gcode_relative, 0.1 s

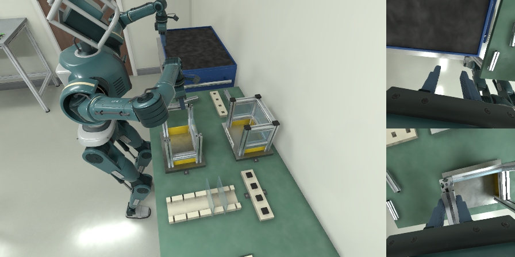R 396 -87 211, 14 2 -99, 11 -99 0, 25. L 313 467 261, 1 2 -100, -2 -100 -2, 43. Base. Camera 382 -852 857, 6 69 -73, 100 -8 0

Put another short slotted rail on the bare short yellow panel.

T1 G91 G1 X0.2 Y0.0 Z-2.7 A0.0 B0.0 C0.0 S0.0
